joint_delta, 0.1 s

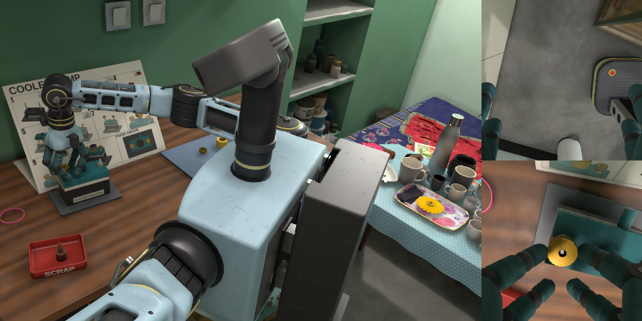R joints 85 16 -78 58 -100 97 -38, 589 -108 118, 0 -1 -100, -19 -98 1, 24, tips 19 -19 131, 19 21 131, -19 12 131, -19 -14 131. L joints 31 119 -26 112 -64 87 -83, 337 472 221, 0 0 -100, 0 -100 0, 112, tips 19 66 131, 19 -66 131, -19 -66 131, -19 66 131. Torso joints 636. Base. Camera -160 576 811, 32 -78 -55, -89 -44 11

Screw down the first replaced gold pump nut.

R499491502490497502589501t500499500i500500500m500495500r500504500 B500500500
